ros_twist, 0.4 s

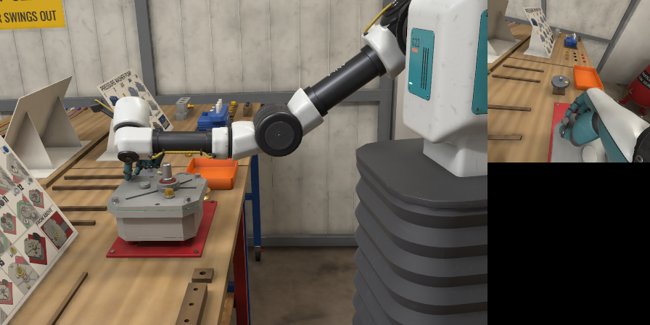R 610 -399 1019, 35 -20 -91, -49 -87 0, 11, tips 15 28 124, 15 65 126, 7 44 74, -10 40 66, -22 39 60. Base. Camera 446 815 1442, -9 -94 -32, -99 11 -4

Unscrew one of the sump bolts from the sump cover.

twist: {linear: {x: 0.000, y: 0.000, z: -0.001}, angular: {x: 0.01, y: -0.01, z: 0.04}}
gripper: {position: 0.001}
thumb: {thumb_x: -0.001, thumb_y: 0.016, thumb_z: 0.000}
index: {index_x: 0.000, index_y: -0.017, index_z: 0.000}
middle: {middle_x: 0.000, middle_y: 0.000, middle_z: 0.000}
ring: {ring_x: 0.000, ring_y: 0.000, ring_z: 0.000}
little: {little_x: 0.000, little_y: 0.000, little_z: 0.000}
cmd_vel: {linear: {x: 0.000, y: 0.000}, angular: {z: 0.000}}
